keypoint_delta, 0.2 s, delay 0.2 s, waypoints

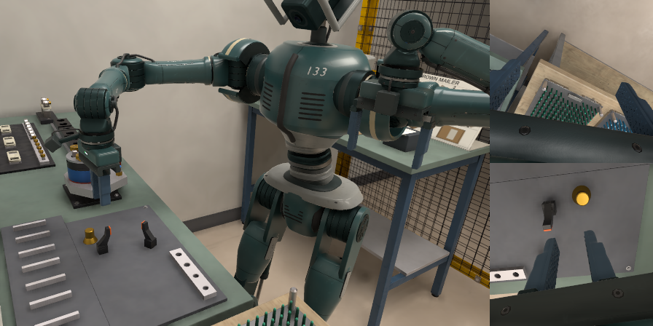R -290 417 780, 0 100 0, -65 0 76, 30. L 265 235 667, 0 100 0, 77 0 -64, 110. Base. Camera 536, 2 38 93, 100 -6 0

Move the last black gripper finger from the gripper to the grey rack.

R459467585510500512491500490 L500500500 B500500500
